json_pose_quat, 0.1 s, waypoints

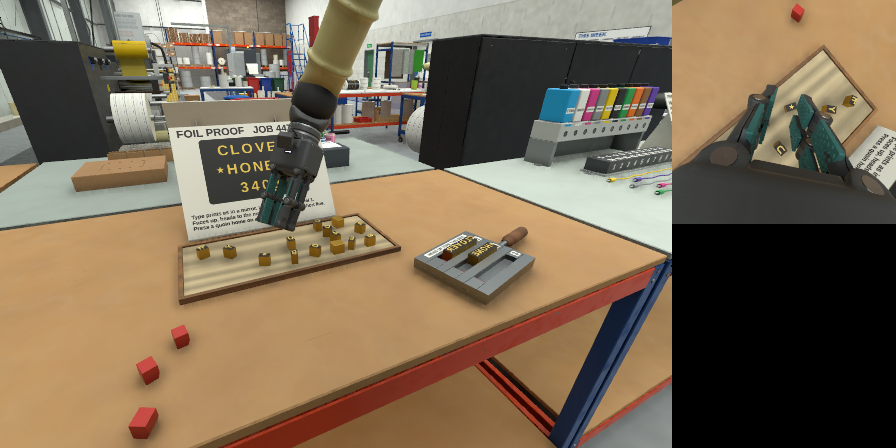R 719 -137 964, -19 51 -84, 94 35 0, 29. Base. Camera 225 105 1210, 72 -55 -43, -61 -80 0
{"arm": {"position": [0.719, -0.137, 0.964], "rotation": [0.232, -0.545, -0.790, -0.160], "gripper": 0.029}, "base": [0.000, 0.000, 0.000]}

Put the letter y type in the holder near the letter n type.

{"arm": {"position": [0.758, -0.091, 0.959], "rotation": [0.232, -0.536, -0.796, -0.161]}}
